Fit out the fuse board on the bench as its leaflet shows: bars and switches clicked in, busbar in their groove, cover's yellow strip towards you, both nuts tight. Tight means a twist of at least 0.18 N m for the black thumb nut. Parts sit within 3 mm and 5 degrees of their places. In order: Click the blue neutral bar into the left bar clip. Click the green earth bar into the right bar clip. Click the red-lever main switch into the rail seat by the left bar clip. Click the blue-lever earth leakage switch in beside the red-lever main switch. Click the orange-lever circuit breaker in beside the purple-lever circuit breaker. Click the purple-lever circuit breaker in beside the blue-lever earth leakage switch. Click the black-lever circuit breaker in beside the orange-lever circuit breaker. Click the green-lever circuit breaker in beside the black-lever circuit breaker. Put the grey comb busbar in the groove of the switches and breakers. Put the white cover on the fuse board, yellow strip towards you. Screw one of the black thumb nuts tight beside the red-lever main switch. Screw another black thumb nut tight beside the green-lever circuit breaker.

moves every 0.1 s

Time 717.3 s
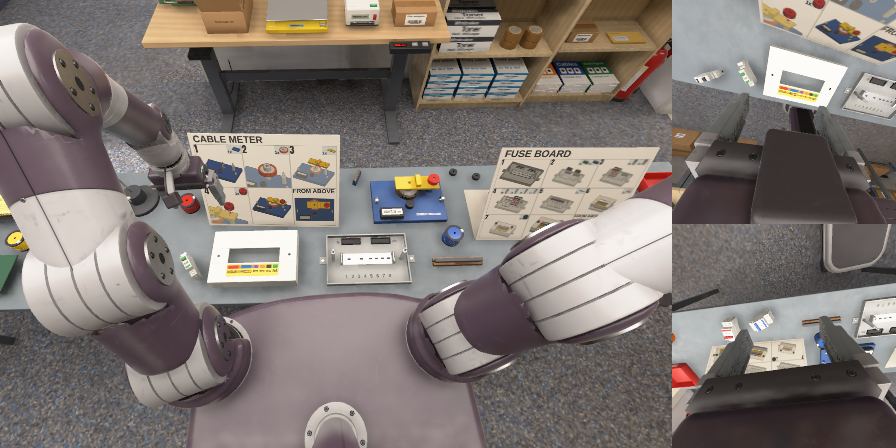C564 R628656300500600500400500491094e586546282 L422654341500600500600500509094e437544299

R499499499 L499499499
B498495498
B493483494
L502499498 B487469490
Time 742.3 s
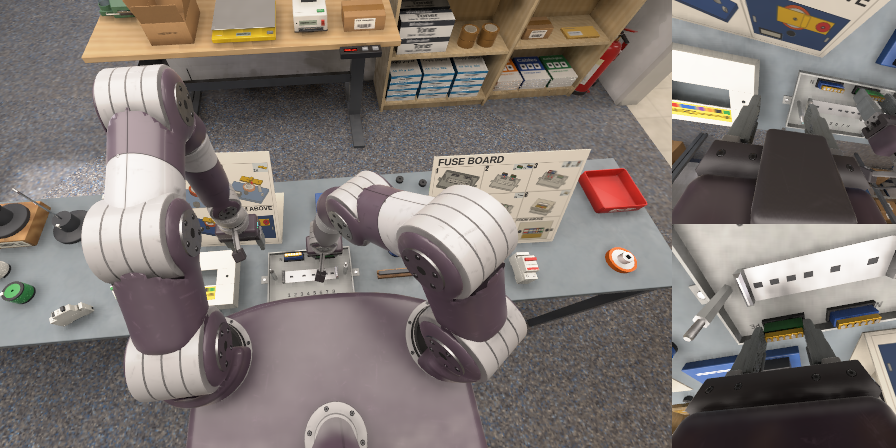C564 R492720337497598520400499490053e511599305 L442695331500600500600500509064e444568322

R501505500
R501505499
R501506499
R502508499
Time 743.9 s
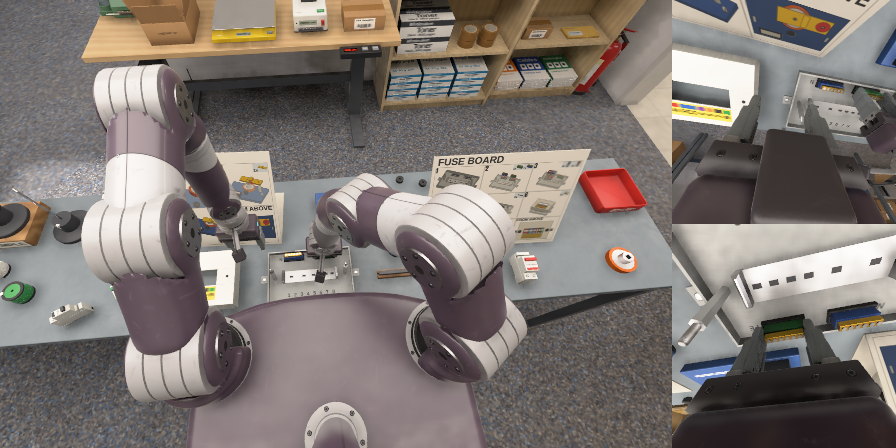C564 R492721337498598520400499491053e511600305 L442695331500600500600500509064e444568322

R501505499
R501506498
R501508498
R500500500500500500500
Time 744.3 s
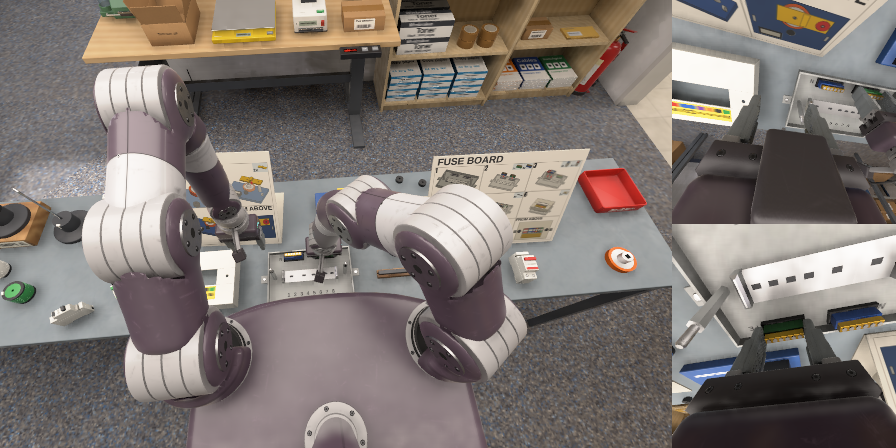C564 R492722338498598521400500491053e511601305 L442695331500600500600500509064e443568323

R501499499
hold
hold
hold
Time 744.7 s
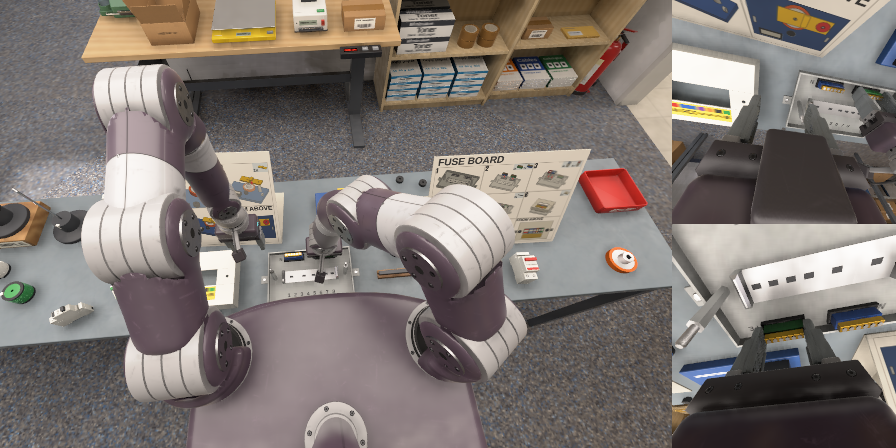C564 R492721337498598521400500491053e511601304 L442695331500600500600500509064e444568322

hold
R501499499500500500515
R501499498500500500511
hold
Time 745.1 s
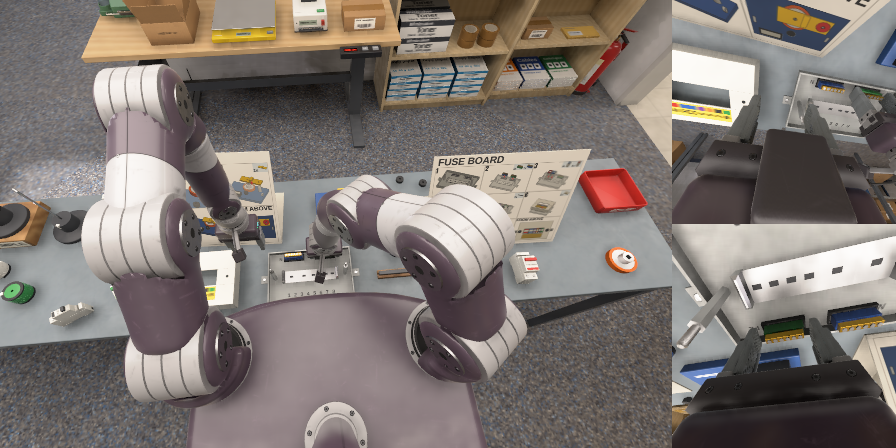C564 R492721337498598521400500491064e511601304 L442695331500600500600500509064e444568322

R501495499 L497499497
R502489499 L492498494
R507482498500502500500 L485496488
R515477496500504501500 L477494483
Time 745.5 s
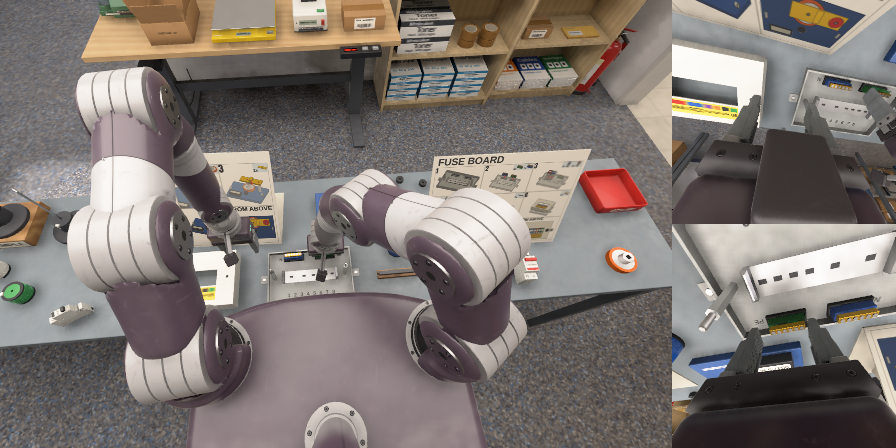C564 R493717336498598521400500492064e512597303 L439694328500600500600500509064e440567319

R527476493499508502500 L467493478
R539479491497512502500 L460491474
R549486490496515502500 L456490473
R557491489496517502500 L454490472
